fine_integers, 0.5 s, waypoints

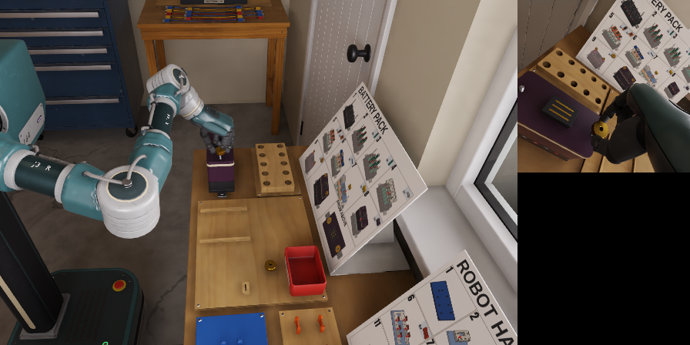R 524 69 134, 1 0 -100, 100 4 1, 10, tips 15 30 124, 15 65 125, 7 45 63, -10 43 56, -22 42 51. Camera 563 -749 758, 6 75 -65, 100 -6 2
52368,6872,13389,21777,22568,78,998,1515,3025,12371,1520,6523,12496,685,4524,6275,-1044,4258,5584,-2182,4189,5114

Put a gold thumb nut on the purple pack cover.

52259,6759,13123,21653,22455,187,0,1530,3726,12181,1627,5784,12295,686,4527,6267,-1067,4287,5546,-2117,4120,5135
